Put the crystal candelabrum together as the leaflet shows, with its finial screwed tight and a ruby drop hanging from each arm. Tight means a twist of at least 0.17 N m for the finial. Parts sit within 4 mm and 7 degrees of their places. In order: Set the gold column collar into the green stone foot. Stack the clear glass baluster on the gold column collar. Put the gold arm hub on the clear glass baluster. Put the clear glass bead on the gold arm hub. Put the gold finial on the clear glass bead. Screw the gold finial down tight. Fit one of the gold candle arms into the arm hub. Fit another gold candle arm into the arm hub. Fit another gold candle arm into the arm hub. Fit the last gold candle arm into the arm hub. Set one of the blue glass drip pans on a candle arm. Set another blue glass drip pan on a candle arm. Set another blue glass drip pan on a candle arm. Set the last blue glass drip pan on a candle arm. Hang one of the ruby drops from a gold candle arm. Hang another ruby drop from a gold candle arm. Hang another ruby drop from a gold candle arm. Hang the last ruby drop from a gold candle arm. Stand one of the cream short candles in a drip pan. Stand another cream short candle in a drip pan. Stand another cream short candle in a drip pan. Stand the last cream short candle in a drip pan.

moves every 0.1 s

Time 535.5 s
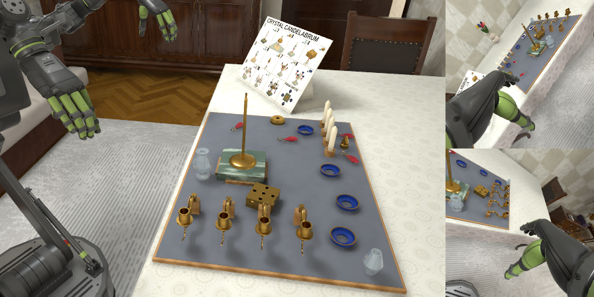C533 R426587405499600500585501447096t515488623i521606624m504606625r487607622l472604602e366546352 L445582545499600499416499554096t515512623i521394624m504394625r487393622l472396602e365576572

R499501499 L499501499
hold
R499503501503500500500
R497505504507500501500
R495507507511501502500e498503496
R493508510515502503500
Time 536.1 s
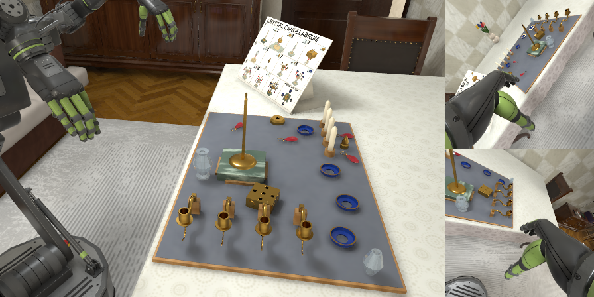C533 R425589407498600509584507447096t515488623i521606624m504606625r487607622l472604602e365548350 L445582545499600499416499554096t515512623i521394624m504394625r487393622l472396602e365576572

R490508514519503504500e495507492
R488508518523503506500
R486505521527505507500e492512488
R483502523531507508500e490514485
R481496524535508510500e488517484
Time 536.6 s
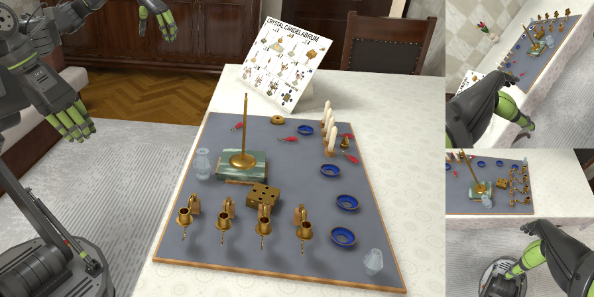C533 R417591420490585553577540450096t515488623i521606624m504606625r487607622l472604602e361556343 L445582545499600499416499554096t515512623i521394624m504394625r487393622l472396602e365576572

R480489523538510512500e485521483
R480483521541512515500e483523483
R481474518544514518500
R483465512546516521500e478525484
R486459503548517525500e474525483 L500501499
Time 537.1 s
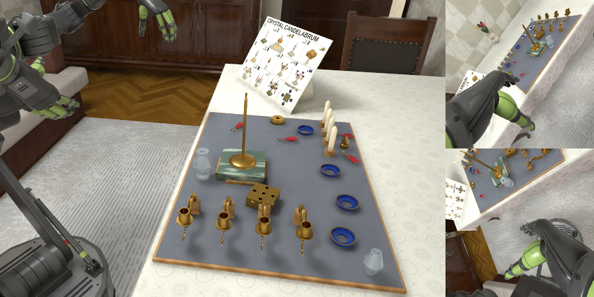C533 R407577433494520598549586485096t515488623i521606624m504606625r487607622l472604602e351570334 L445582545499600499416499554096t515512623i521394624m504394625r487393622l472396602e365576572

R489454493549517528500
R494452481550518531500e468526486
R499453468552518534500
R503458456553517536500e461522489
R507467445553516539500
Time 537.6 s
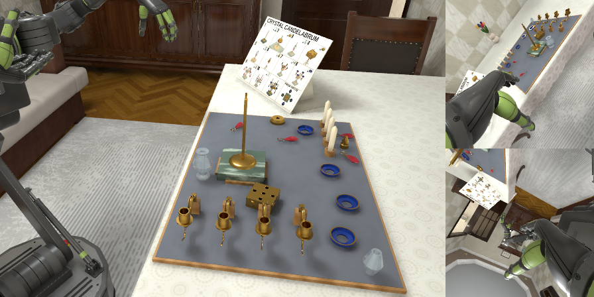C533 R407548421540442571503579562096t515488623i521606624m504606625r487607622l472604602e332585326 L445582545499600499416499554096t515512623i521394624m504394625r487393622l472396602e365576572

R509476437554515540500
R510489431555514540500
R510503429554514540500
R508511434553513538500
R507516445550512534500
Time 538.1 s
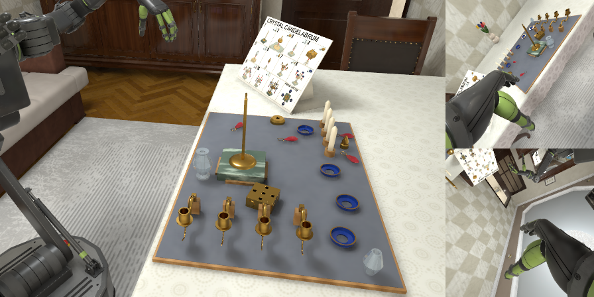C533 R414543383592462496500487599096t515488623i521606624m504606625r487607622l472604602e309593324 L445581545499600499416500554096t515512623i521394624m504394625r487393622l472396602e365576572

R508520456546511531500e485496499
R508525463541511529500e492498499
R506537468537509528500
R503541473534508527500e495504501
R499544478532507526500e497506502
